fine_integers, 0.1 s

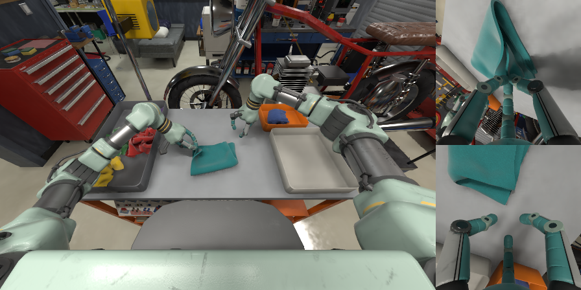R 594 -111 970, 0 21 -98, 100 1 0, 45, tips 0 -30 147, 27 16 147, -26 15 147. L 505 111 957, 0 -59 -81, 0 81 -59, 0, tips 0 8 149, 4 -5 149, -8 -5 148. Base. Head 0 52. Camera 103 1 1488, 61 0 -79, 0 -100 0
59419,-11054,97035,-21000,-21238,-2207,4515,0,-3035,14650,2667,1562,14657,-2637,1526,14690,50459,11057,95736,57,-29852,9743,0,0,803,14871,405,-506,14880,-754,-472,14839,0,0,0,1,9067

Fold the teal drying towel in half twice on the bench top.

59422,-11061,97039,-20998,-21236,-2212,4511,0,-3076,14612,2679,1569,14646,-2659,1504,14707,52091,11011,94530,70,-29892,9727,1355,0,-1047,13873,-1588,888,13406,1369,820,13449,1,0,-2,-10,9068
